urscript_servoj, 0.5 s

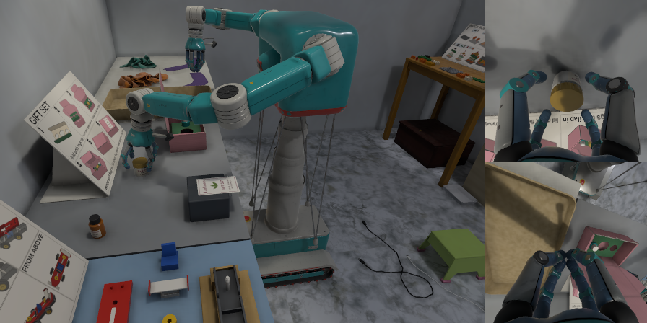R joints 62 71 -46 125 93 -88 3, 391 -242 974, 8 19 -98, 44 87 20, 5, tips 0 -9 123, 9 0 123, 0 9 123, -9 0 124. L joints 66 35 -62 64 68 -76 -12, 605 221 807, 17 -2 -99, -61 78 -12, 77, tips 0 45 123, 46 0 124, 0 -45 123, -45 0 123. Torso joints 419. Base. Camera 446 1130 1365, -17 -83 -54, -98 18 3
servoj([1.0767, 1.2332, -0.8059, 2.1792, 1.6281, -1.5303, 0.0535]) # right
rq_move(244) # right
set_thumb([0.000, -0.009, 0.123]) # right
set_index([0.009, 0.000, 0.123]) # right
set_middle([0.000, 0.009, 0.123]) # right
set_ring([-0.009, 0.000, 0.124]) # right
servoj([1.1517, 0.6166, -1.0735, 1.1099, 1.1811, -1.3328, -0.2124]) # left
rq_move(99) # left
set_thumb([0.000, 0.045, 0.123]) # left
set_index([0.046, 0.000, 0.124]) # left
set_middle([0.000, -0.045, 0.123]) # left
set_ring([-0.045, 0.000, 0.123]) # left
set_torso([0.419])
set_base([0.000, 0.000, 0.0000])

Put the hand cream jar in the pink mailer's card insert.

rq_move(245) # right
servoj([1.1490, 0.6150, -1.0741, 1.1075, 1.1773, -1.3278, -0.2137]) # left
rq_move(119) # left
set_thumb([0.000, 0.040, 0.123]) # left
set_index([0.041, 0.000, 0.124]) # left
set_middle([0.000, -0.040, 0.123]) # left
set_ring([-0.040, 0.000, 0.123]) # left
set_base([0.000, 0.000, 0.0002])
